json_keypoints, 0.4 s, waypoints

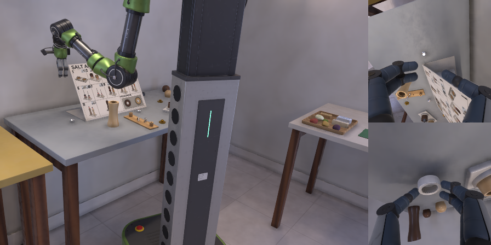R 551 -395 37, 47 27 -84, -34 94 11, 40, tips 0 -29 146, 12 29 147, -12 27 146. L 438 453 233, 0 0 -100, 100 0 0, 42, tips 0 30 129, 12 -29 131, -12 -29 131. Base. Camera -1149 691 605, 81 -48 -35, -48 -87 9
{"right": {"points": [494.2, -427.5, 137.8, 561.0, -423.0, 33.8, 540.9, -367.0, 40.5], "thumb": [0.0, -28.9, 145.5], "index": [11.5, 29.4, 146.6], "middle": [-11.5, 26.8, 146.1]}, "left": {"points": [438.0, 453.0, 352.6, 469.0, 453.3, 232.7, 407.4, 453.4, 232.6], "thumb": [0.0, 30.1, 129.4], "index": [11.5, -28.7, 130.8], "middle": [-11.5, -28.6, 130.7]}, "base": [0.0, 0.0, 0.000]}

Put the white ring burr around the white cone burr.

{"right": {"points": [493.9, -428.2, 143.7, 557.8, -415.4, 40.7, 543.3, -375.4, 45.5], "thumb": [0.0, -22.8, 144.3], "index": [11.5, 22.2, 145.5], "middle": [-11.5, 23.8, 146.1]}, "left": {"points": [438.5, 453.4, 352.7, 469.1, 453.6, 232.6, 407.4, 454.1, 232.8], "thumb": [0.0, 30.1, 129.3], "index": [11.5, -28.5, 130.8], "middle": [-11.5, -28.3, 130.7]}, "base": [-0.2, -0.1, 0.000]}
